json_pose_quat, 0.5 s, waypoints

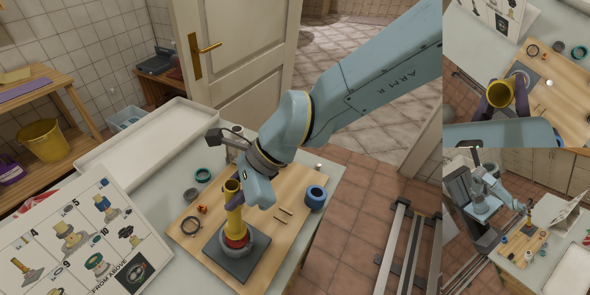R 593 101 236, 46 46 -76, 71 -71 0, 30. Camera 411 306 603, 50 -54 -68, -79 -61 -9
{"arm": {"position": [0.593, 0.101, 0.236], "rotation": [0.131, -0.866, -0.361, -0.320], "gripper": 0.030}}

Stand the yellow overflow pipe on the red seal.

{"arm": {"position": [0.594, 0.101, 0.231], "rotation": [0.130, -0.867, -0.360, -0.318], "gripper": 0.000}}
